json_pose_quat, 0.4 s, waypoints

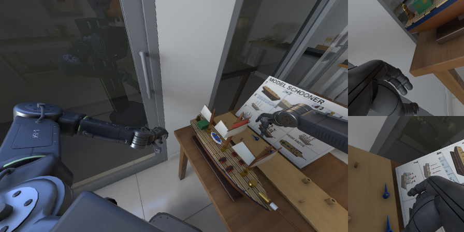R 661 -247 851, 0 0 -100, 99 12 0, 60, tips 12 -11 103, 13 87 105, 5 37 63, -9 34 56, -18 33 50. L 453 215 783, 17 -3 -98, -97 17 -17, 21, tips 13 -23 105, 19 -57 105, 5 -56 105, -8 -34 55, -18 -32 50. Base. Camera 131 29 1315, 67 26 -69, 35 -94 0
{"right": {"position": [0.661, -0.247, 0.851], "rotation": [0.002, -0.662, -0.750, 0.000], "gripper": 0.060, "thumb": [0.012, -0.011, 0.103], "index": [0.013, 0.087, 0.105], "middle": [0.005, 0.037, 0.063], "ring": [-0.009, 0.034, 0.056], "little": [-0.018, 0.033, 0.050]}, "left": {"position": [0.453, 0.215, 0.783], "rotation": [0.055, -0.640, 0.763, -0.067], "gripper": 0.021, "thumb": [0.013, -0.023, 0.105], "index": [0.019, -0.057, 0.105], "middle": [0.005, -0.056, 0.105], "ring": [-0.008, -0.034, 0.055], "little": [-0.018, -0.032, 0.050]}, "base": [0.000, 0.000, 0.000]}

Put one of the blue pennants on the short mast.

{"right": {"position": [0.678, -0.246, 0.841], "gripper": 0.048, "thumb": [0.012, -0.001, 0.103], "index": [0.013, 0.081, 0.105], "middle": [0.005, 0.037, 0.062], "ring": [-0.009, 0.034, 0.055], "little": [-0.018, 0.033, 0.049]}, "left": {"position": [0.453, 0.214, 0.783], "thumb": [0.012, -0.023, 0.104], "ring": [-0.008, -0.034, 0.056], "little": [-0.017, -0.032, 0.050]}}
